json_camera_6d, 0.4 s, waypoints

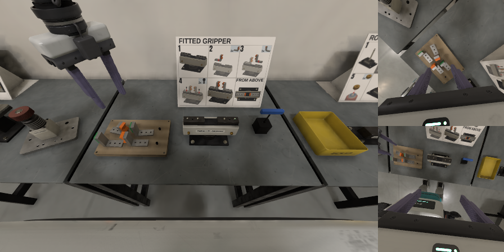R 120 -131 52, 0 62 79, 100 0 0, 128. L -234 -88 379, 0 61 79, 53 -67 52, 64. Base. Head 0 52. Camera 1302, 0 -62 -79
{"right": {"position": [0.120, -0.131, 0.052], "rotation": [-0.001, -0.788, 0.615, 1.000, -0.001, 0.001], "gripper": 0.128}, "left": {"position": [-0.234, -0.088, 0.379], "rotation": [-0.848, -0.418, 0.325, 0.529, -0.671, 0.520], "gripper": 0.064}, "base": [0.000, 0.000, 0.000], "head": [-0.001, 0.908]}

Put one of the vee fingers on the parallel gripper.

{"right": {"position": [0.120, -0.131, 0.052], "rotation": [-0.001, -0.788, 0.615, 1.000, -0.001, 0.001], "gripper": 0.128}, "left": {"position": [-0.260, -0.055, 0.417], "rotation": [-0.952, -0.240, 0.188, 0.305, -0.751, 0.585], "gripper": 0.050}, "base": [0.000, 0.000, 0.000], "head": [-0.002, 0.906]}
